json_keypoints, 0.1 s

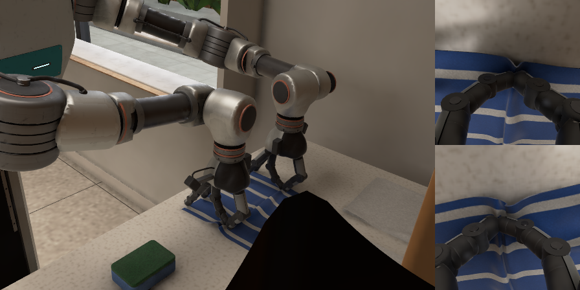R 587 87 16, 2 0 -100, -94 33 -1, 0, tips 0 -16 143, 23 92 138, 0 -3 143, -23 92 138. L 638 273 15, 1 0 -100, 98 -18 1, 0, tips 0 13 142, 23 -88 141, 0 1 143, -23 -88 141. Base. Camera 866 -517 535, -40 79 -47, 88 48 5
{"right": {"points": [585.1, 86.8, 135.9, 596.4, 83.4, 16.0, 577.5, 89.9, 15.7], "thumb": [0.0, -15.7, 142.8], "index": [23.0, 92.0, 138.0], "middle": [0.0, -3.3, 143.5], "ring": [-23.0, 92.0, 138.0]}, "left": {"points": [636.9, 273.8, 135.3, 648.3, 271.5, 15.4, 628.6, 275.0, 15.1], "thumb": [0.0, 13.0, 142.2], "index": [23.0, -87.6, 140.6], "middle": [0.0, 1.2, 143.1], "ring": [-23.0, -87.5, 140.7]}, "base": [0.0, 0.0, 0.000]}

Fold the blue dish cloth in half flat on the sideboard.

{"right": {"points": [585.8, 86.8, 129.9, 595.3, 83.3, 9.9, 576.4, 89.9, 9.9], "thumb": [0.0, -2.9, 138.6], "index": [23.0, 89.0, 139.9], "middle": [0.0, -21.1, 132.0], "ring": [-23.0, 89.0, 139.9]}, "left": {"points": [638.2, 275.3, 129.3, 648.1, 273.5, 9.3, 628.4, 277.1, 9.3], "thumb": [0.0, 1.5, 137.5], "index": [23.0, -83.6, 142.6], "middle": [0.0, 17.2, 133.0], "ring": [-23.0, -83.5, 142.6]}, "base": [0.0, 0.1, 0.000]}
